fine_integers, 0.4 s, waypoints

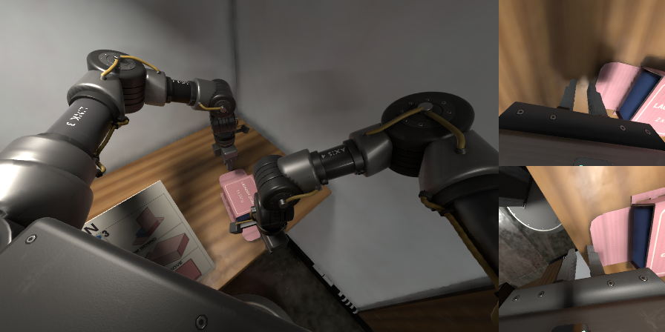R 334 51 29, 0 0 -100, 72 70 0, 22. L 564 274 28, 0 0 -100, -71 -70 0, 22. Base. Head 20 50. Camera 123 27 624, 60 22 -77, 34 -94 0
33411,5100,2919,-12226,-28915,-37,2181,56363,27411,2833,-28985,12113,23,2181,0,0,0,3496,8798

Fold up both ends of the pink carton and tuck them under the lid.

33027,4755,2005,-12226,-28910,-10,2181,56522,27691,1839,-28994,12123,28,2181,3,0,-2,3499,8797
